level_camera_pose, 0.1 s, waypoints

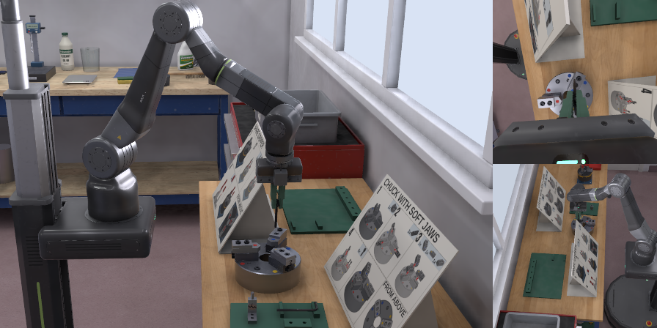R 86 617 1441, -1 99 16, 100 -1 8, 5. Base. Camera 805, 0 33 94, 100 -1 0
R522654610499599516600499508005 B500500500

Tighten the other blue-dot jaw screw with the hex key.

R521654610499599515600500508000
